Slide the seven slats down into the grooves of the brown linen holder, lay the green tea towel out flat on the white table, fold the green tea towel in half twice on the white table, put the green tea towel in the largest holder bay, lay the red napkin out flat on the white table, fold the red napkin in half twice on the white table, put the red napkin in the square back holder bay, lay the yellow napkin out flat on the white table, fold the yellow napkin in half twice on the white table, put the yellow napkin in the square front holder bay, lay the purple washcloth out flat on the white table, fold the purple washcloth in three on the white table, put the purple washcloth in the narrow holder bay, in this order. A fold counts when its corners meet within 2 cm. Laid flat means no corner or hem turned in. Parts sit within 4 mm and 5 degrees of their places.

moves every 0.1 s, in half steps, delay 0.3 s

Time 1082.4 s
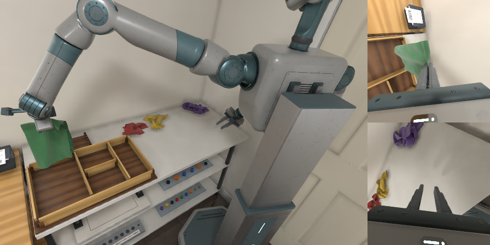C534 R586695542457582539580554474034e674662458 L367637426459572557457430558003e444523409

hold
hold
hold
hold
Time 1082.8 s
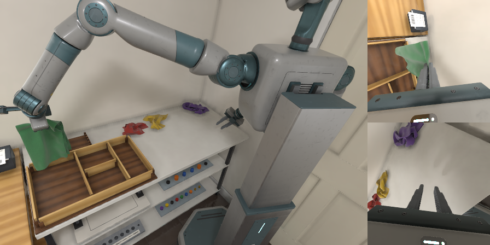C534 R586695542457582539580554474034e674662458 L364638425459574554455432559003e444524410

hold
L504494498
hold
hold
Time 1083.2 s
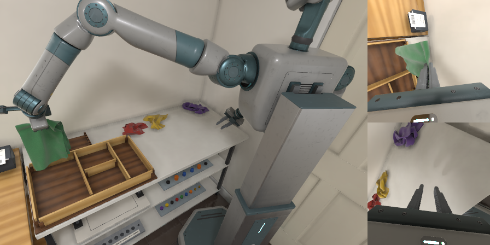C534 R586695542457582539580554474034e674662458 L364638424459574553455433559003e444524410

hold
hold
hold
L503500500
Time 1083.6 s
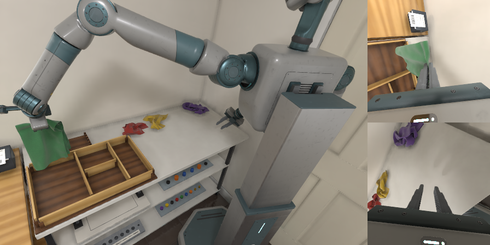C534 R586695542457582539580554474034e674662458 L364637424459574553455433559003e444523410

L501506498
L497514500498500499500
L493520500497498498500
L492526501495498496500
L492528501
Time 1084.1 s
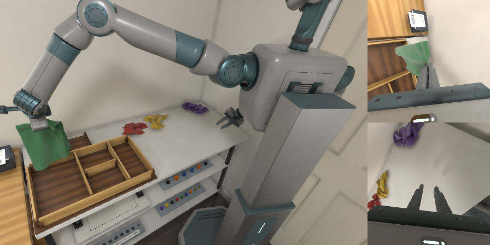C534 R586695542457582539580554474034e674662458 L364638424459574553455433559003e444524410

L491528506495500496500
L490528510
L490528510495500496500
L492526511
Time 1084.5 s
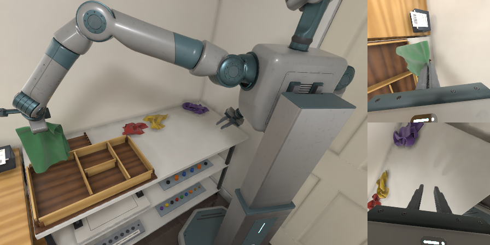C534 R586695542457582539580554474034e674662458 L362643425460576552454435560003e443528410

L495524506496500499500
L500526500496500499500
L506526495497500498500
L511528488
